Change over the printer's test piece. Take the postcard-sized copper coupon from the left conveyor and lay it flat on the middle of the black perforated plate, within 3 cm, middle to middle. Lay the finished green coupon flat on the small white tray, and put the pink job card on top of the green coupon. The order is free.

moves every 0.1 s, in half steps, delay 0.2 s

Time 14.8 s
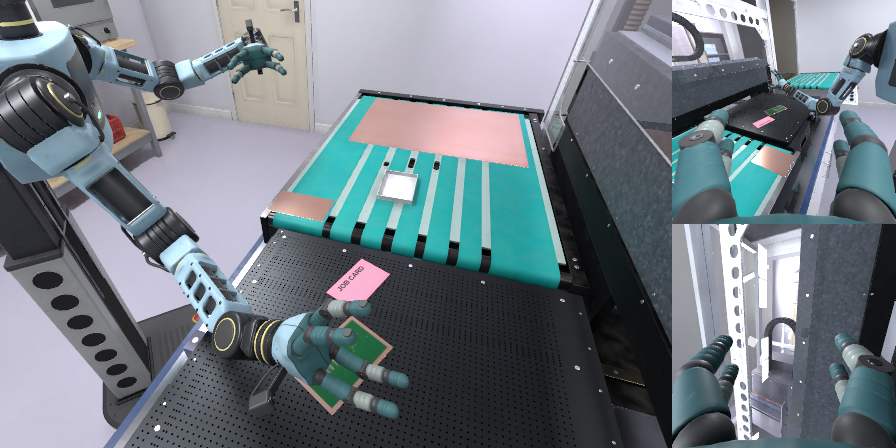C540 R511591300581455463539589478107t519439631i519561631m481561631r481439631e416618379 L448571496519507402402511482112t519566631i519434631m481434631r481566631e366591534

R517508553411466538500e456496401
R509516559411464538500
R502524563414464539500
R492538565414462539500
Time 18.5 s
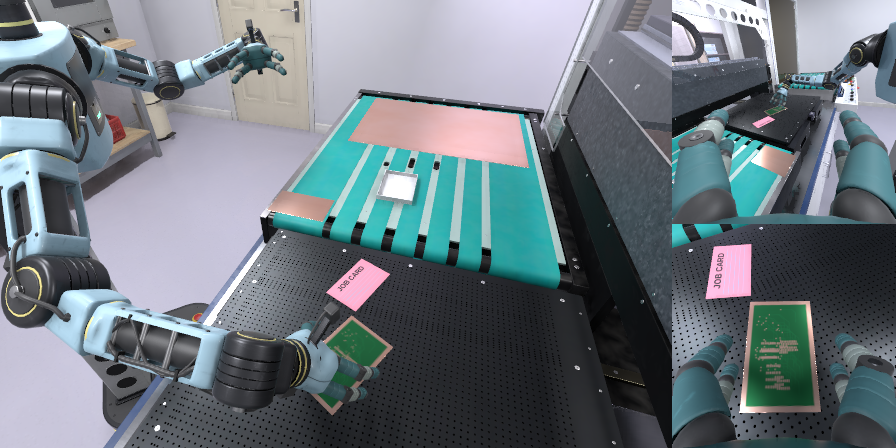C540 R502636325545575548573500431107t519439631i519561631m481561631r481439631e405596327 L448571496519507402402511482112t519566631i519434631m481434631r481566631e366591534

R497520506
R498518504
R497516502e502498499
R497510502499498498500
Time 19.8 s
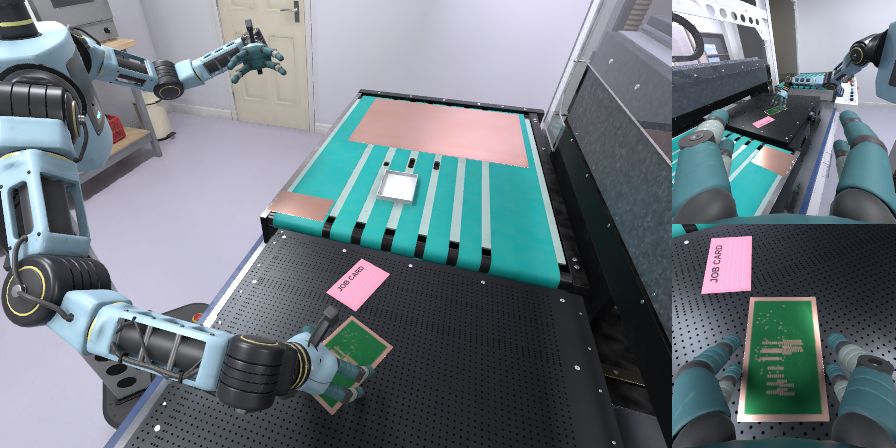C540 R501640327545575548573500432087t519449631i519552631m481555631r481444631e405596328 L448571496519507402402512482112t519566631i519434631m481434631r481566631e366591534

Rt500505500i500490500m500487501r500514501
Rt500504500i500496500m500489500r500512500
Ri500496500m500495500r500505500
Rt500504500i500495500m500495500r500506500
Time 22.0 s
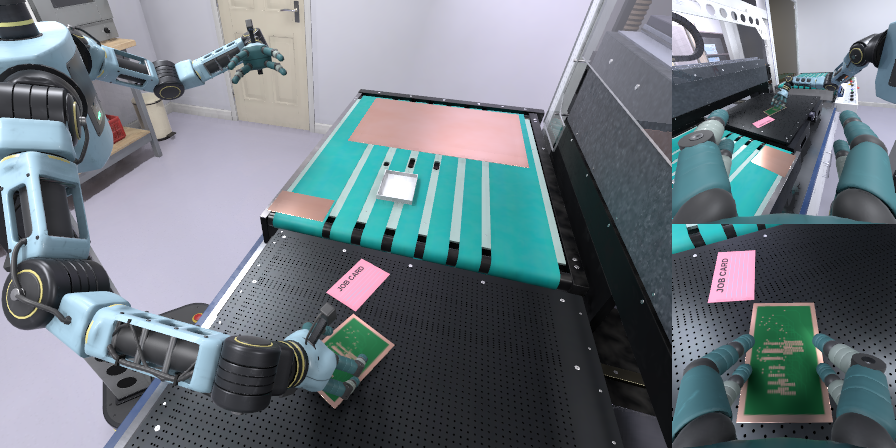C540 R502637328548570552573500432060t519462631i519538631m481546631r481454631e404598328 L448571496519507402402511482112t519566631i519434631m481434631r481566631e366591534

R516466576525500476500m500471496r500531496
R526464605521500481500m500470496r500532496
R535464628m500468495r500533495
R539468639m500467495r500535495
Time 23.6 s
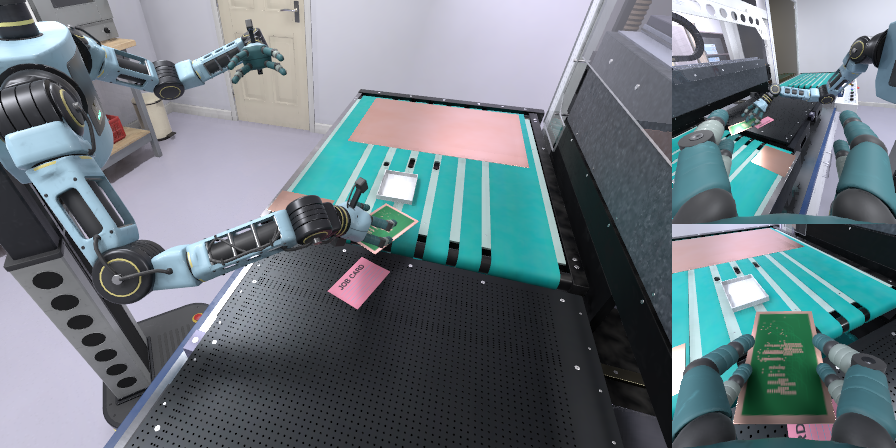C540 R523625403561552560570500429060t519462631i519538631m481546631r481455631e415611350 L448571496519507402402511482112t519566631i519434631m481434631r481566631e366591534

R540504648500516500500m500454489
R540506648500518500500m500453489
R540510648500518500500m500453488
R539514646499520498500
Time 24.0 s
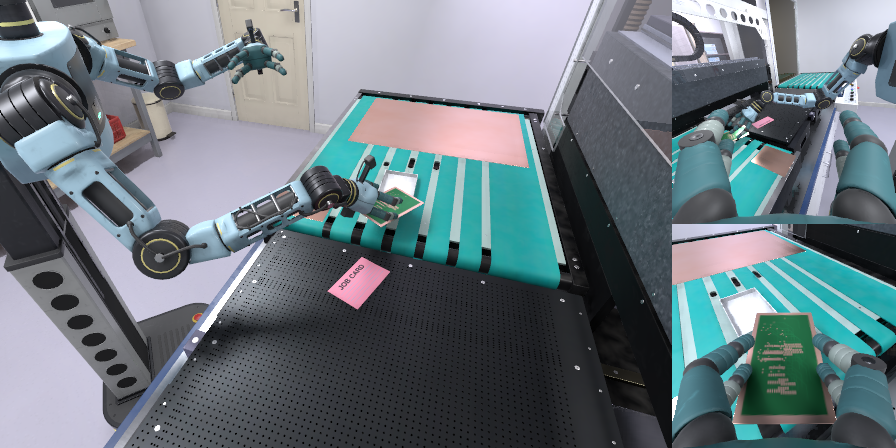C540 R530626425566552555564500423060t519462631i519538631m481546631r481455631e423612365 L448571496519507402402511482112t519566631i519434631m481434631r481566631e366591534

R536518638499518498500
R532520627499516498500
R526522608499514498500
R519526588
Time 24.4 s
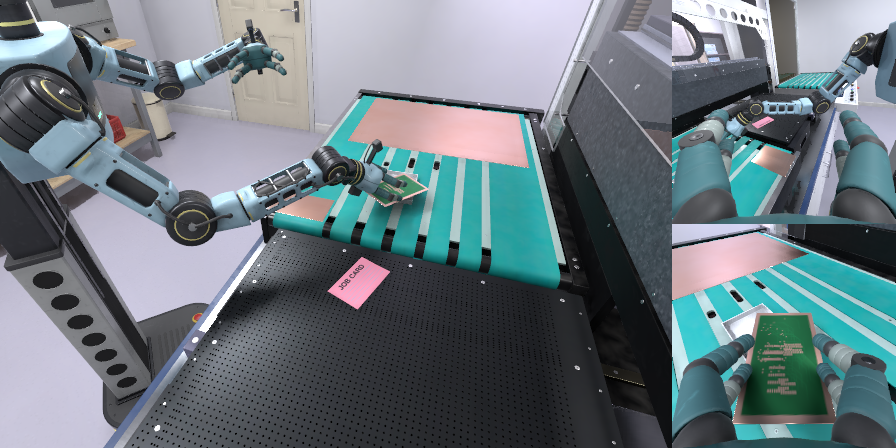C540 R537628447571552548556501417060t519462631i519538631m481546631r481455631e429609384 L448571497519507402402511482112t519566631i519434631m481434631r481566631e366591534

R512526565
R507526544499504498500
R502522524
R500518512
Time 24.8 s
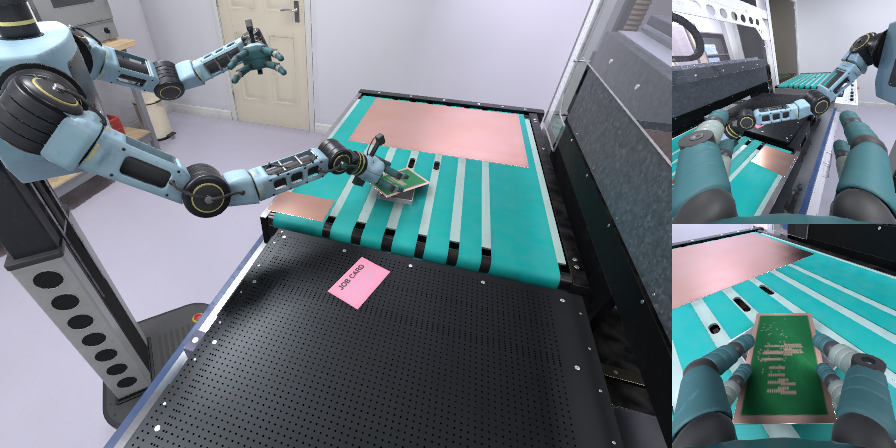C540 R540632461573551545552500415060t519462631i519538631m481546631r481455631e432603398 L448571497519507402402511482112t519566631i519434631m481434631r481566631e366591534

R498510504
hold
R496502498
hold
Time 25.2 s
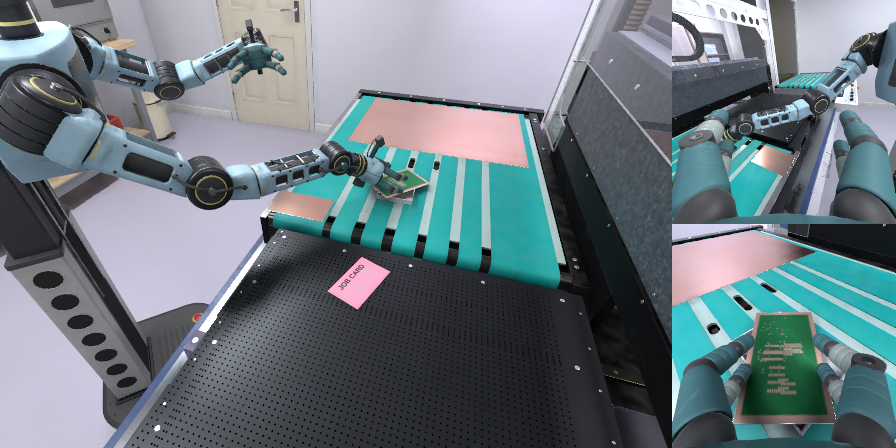C540 R541635464574551544551500414060t519462631i519538631m481546631r481455631e433600402 L448571497519507402402511482112t519566631i519434631m481434631r481566631e366591534

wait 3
R498498497
R497498495
hold
hold
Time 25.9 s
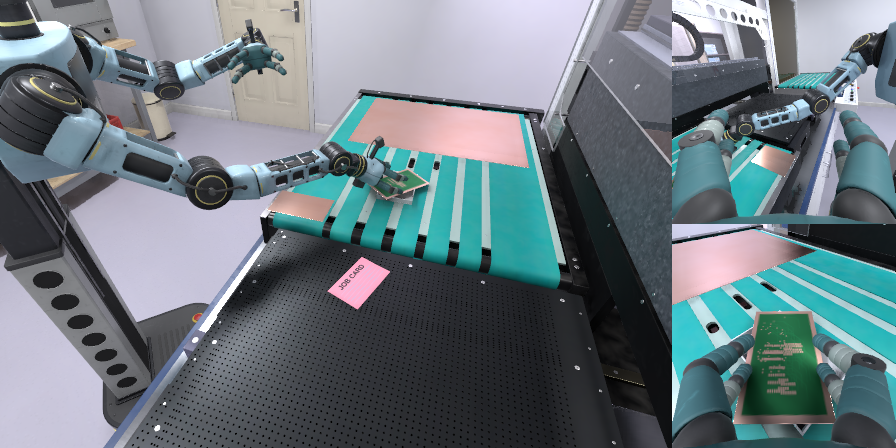C540 R541635463574551544551500414060t519462631i519538631m481546631r481455631e433600402 L448571497519507402402512482112t519566631i519434631m481434631r481566631e366591534

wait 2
R496498498t500486500i500515500m500464496r500536496
Rt500477500i500524500m500474503r500526503
Rm500477504r500523504
Rm500480503r500520503
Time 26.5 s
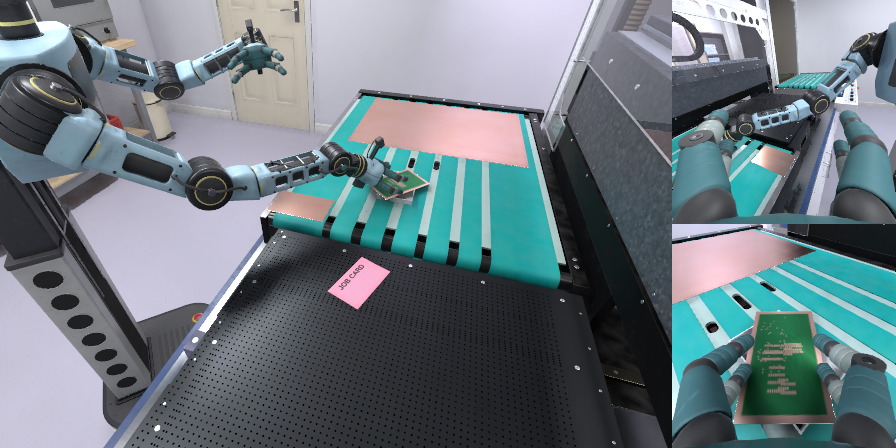C540 R541635463574551544551500414065t519459631i519540632m481546631r481455631e433600401 L448571497519507402402511482112t519566631i519434631m481434631r481566631e366591534

Ri500505499m500483502r500516502
Rm500487502r500513502
Rm500490501r500510501
Rm500494501r500506501
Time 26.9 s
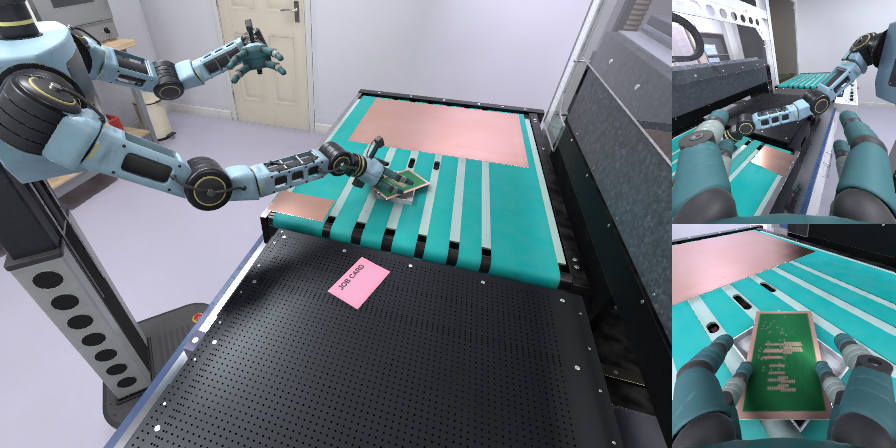C540 R541635463574551544551500414106t519439631i519561631m481545636r481455636e433601401 L448571497519507402402512482112t519566631i519434631m481434631r481566631e366591534

Rm500497500r500503500
R496500498m500501499r500499499
Rm500504498r500496498
R496496498m500507498r500493498
R498490497m500510497r500490497
R496482493m500511497r500489497
R495474487500498500500m500510497r500489497
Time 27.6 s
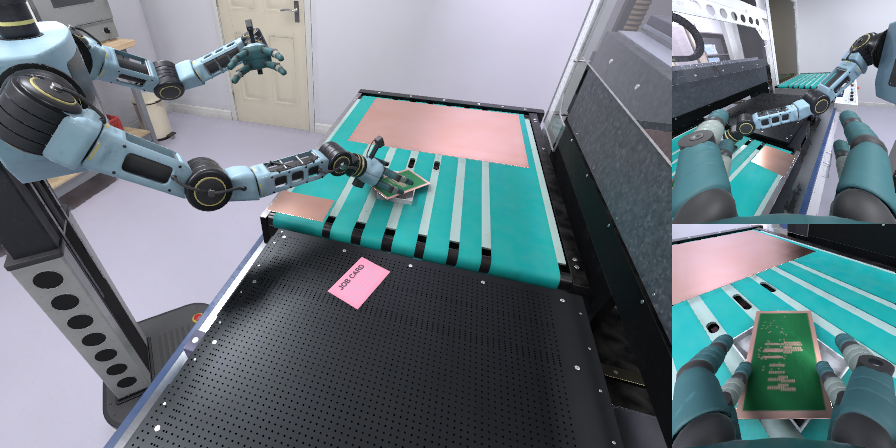C540 R541635463574551544551500414106t519439631i519561631m481547635r481453635e433601401 L448571497519507402402511482112t519566631i519434631m481434631r481566631e366591534

R489468477500496500500m500508498
R485464458499492503500r500495499
R479462436498488504500
R470464413496482505500
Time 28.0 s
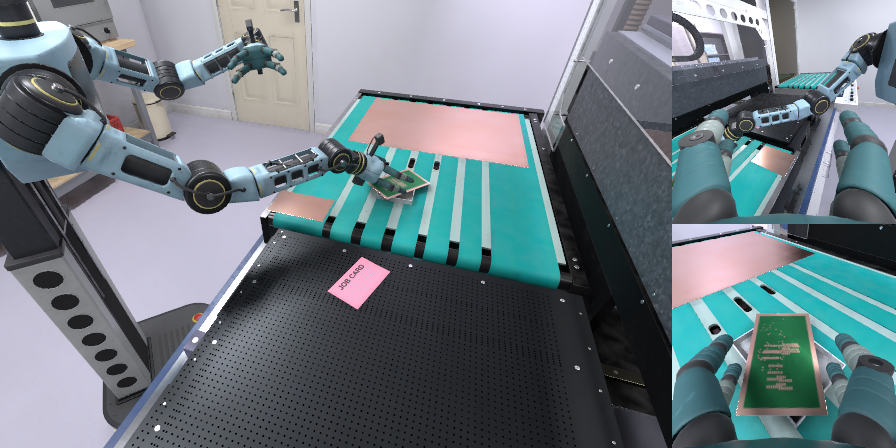C540 R540632462574551544552500414106t519439631i519561631m481559632r481441632e432602399 L448571497519507402402512482112t519566631i519434631m481434631r481566631e366591534

R465466391496478505500e489528398
R457472375496474505500e487524382
R452478366496472505500
R450484362495472507500
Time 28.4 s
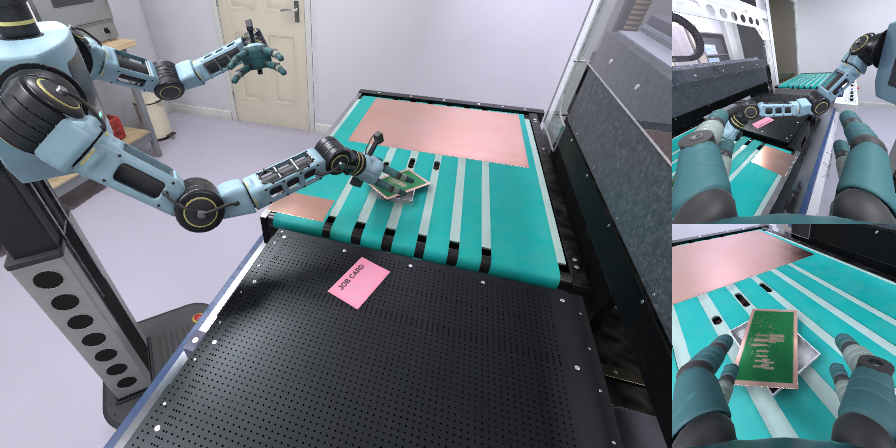C540 R537627450569554548558499418106t519439631i519561631m481561631r481439631e430607389 L448571497519507402402511482112t519566631i519434631m481434631r481566631e366591534

R451488360497474506500
R451492360496476505500
R451496360496478505500
R451500360496480505500
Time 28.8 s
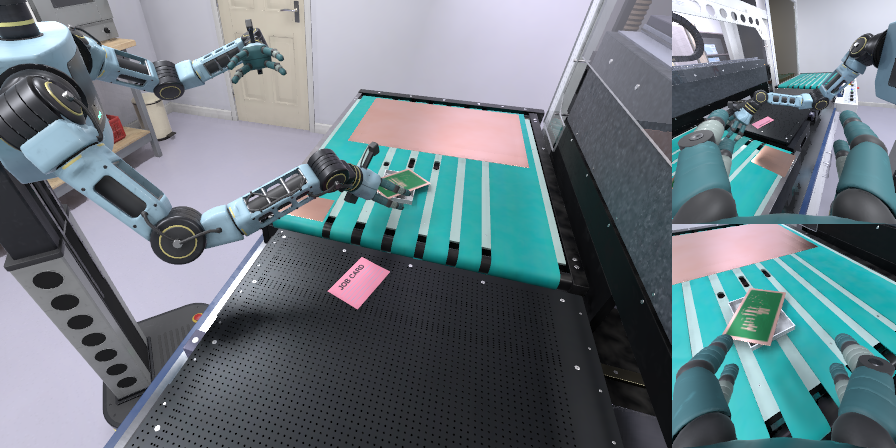C540 R530624429560557556568499427106t519439631i519561631m481561631r481439631e427610370 L448571496519507402402511482112t519566631i519434631m481434631r481566631e366591534

R451504360498484504500
R450508358498488504500
R451510360
R451516360
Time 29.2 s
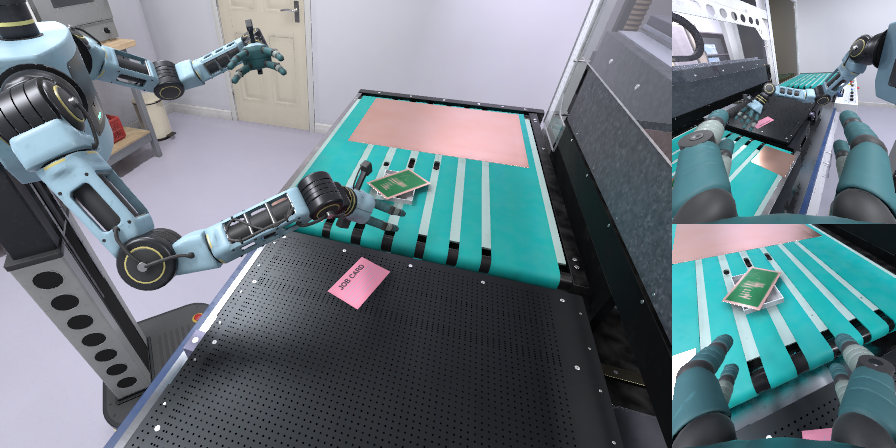C540 R522624408553559561576500435106t519439631i519561631m481561631r481439631e421609355 L448571496519507402402511482112t519566631i519434631m481434631r481566631e366591534

R451520364
R455522376
R460524391
R468526412
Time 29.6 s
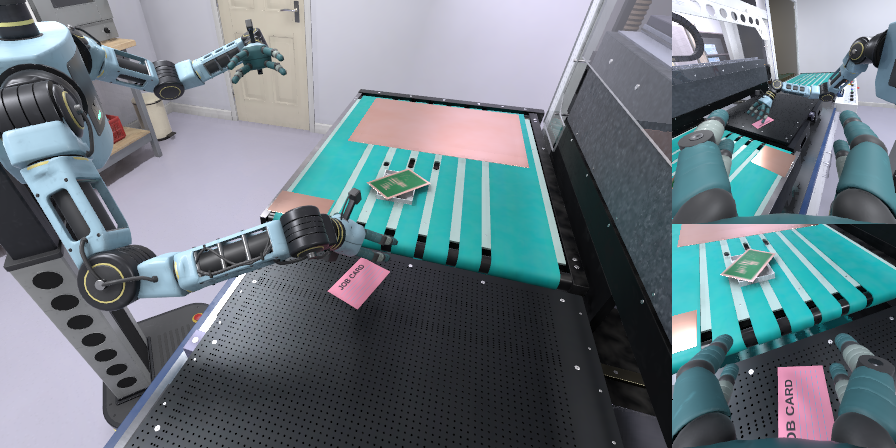C540 R515627387550560562578500437106t519439631i519561631m481561631r481439631e412609344 L448571496519507402402511482112t519566631i519434631m481434631r481566631e366591534

R474528432
R481528451
R487526466
R491520480
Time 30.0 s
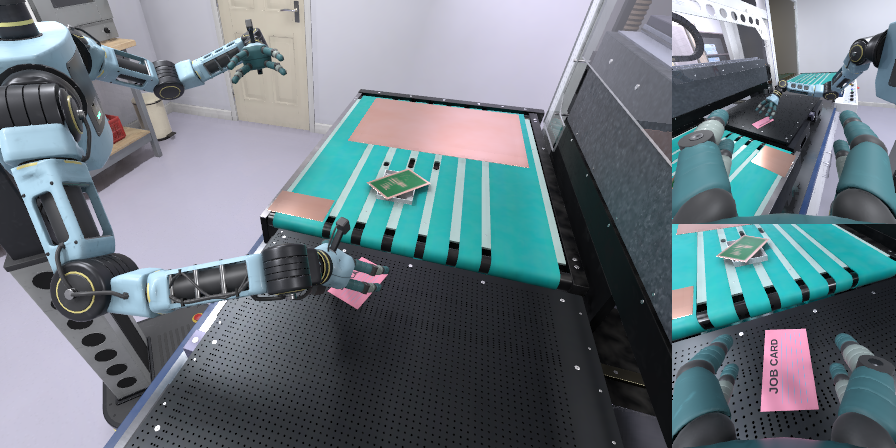C540 R510631372550560562578500437106t519439631i519561631m481561631r481439631e406609340 L448571496519507402402511482112t519566631i519434631m481434631r481566631e366591534

hold
hold
hold
hold
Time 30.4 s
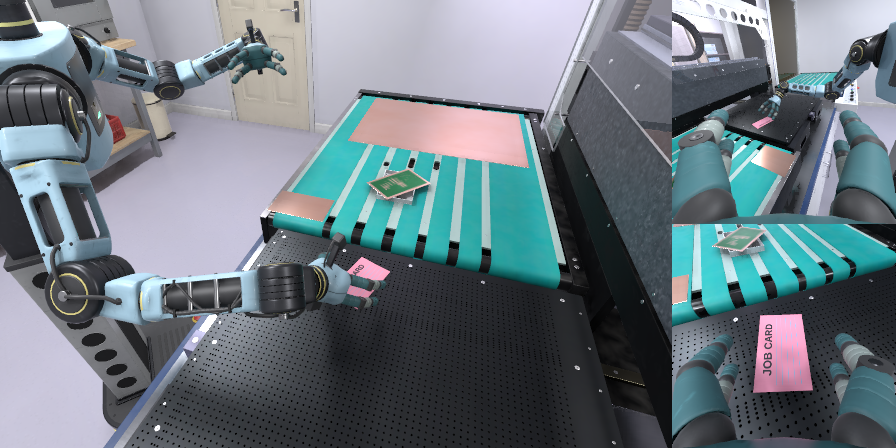C540 R509634367550560562578500437106t519439631i519561631m481561631r481439631e405609340 L448571496519507402402511482112t519566631i519434631m481434631r481566631e366591534

R498498501
hold
R498502501t500511500i500489500m500489500r500511500
R499510503500498500500t500508502i500487503m500488503r500512503
R499516505t500503500i500496500m500497500r500503500
R499520505t500503499i500497499m500498499r500502499
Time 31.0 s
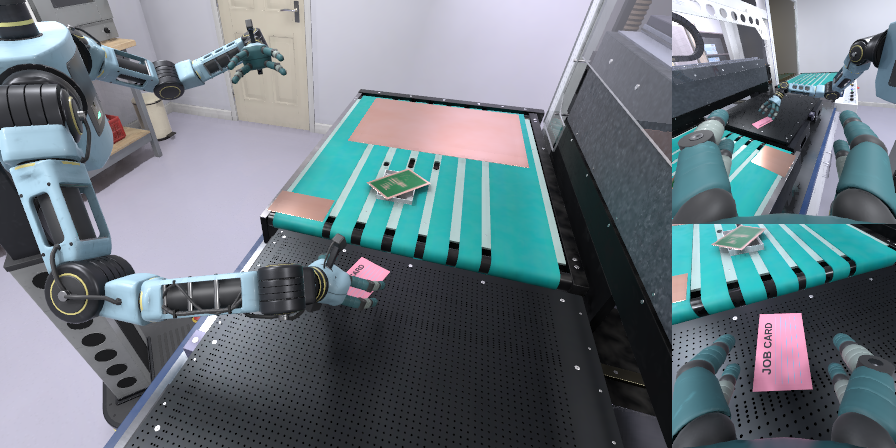C540 R509635367550560562578500437096t519444631i519557631m481557632r481443632e405609340 L448571496519507402402511482112t519566631i519434631m481434631r481566631e366591534

R499518503t500502499
R498516501t500503499i500498499m500498499
R498512501t500505501i500493501m500493501r500507501
Rt500518500i500474500m500474500r500526500
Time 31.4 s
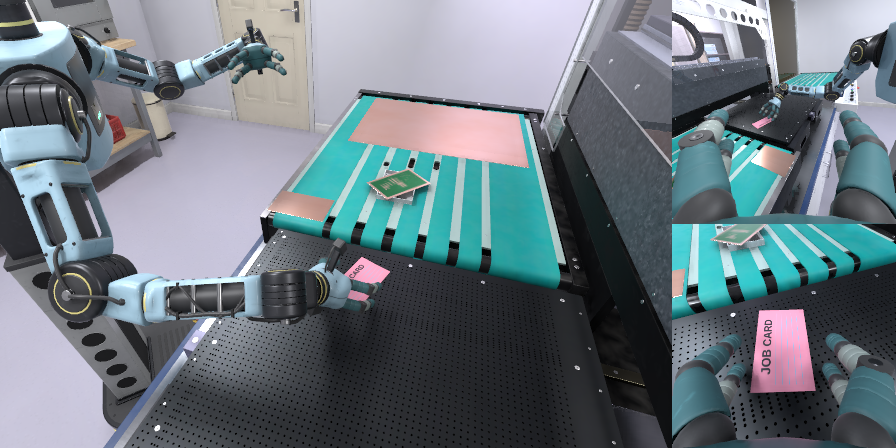C540 R509638368550560563578500438087t519448631i519551631m481552631r481447631e405609341 L448571496519507402402511482112t519566631i519434631m481434631r481566631e366591534

Rt500499500i500501500m500499500r500501500
Rt500495499i500506499m500505499
Rm500512498r500488498
Rm500509498r500490498
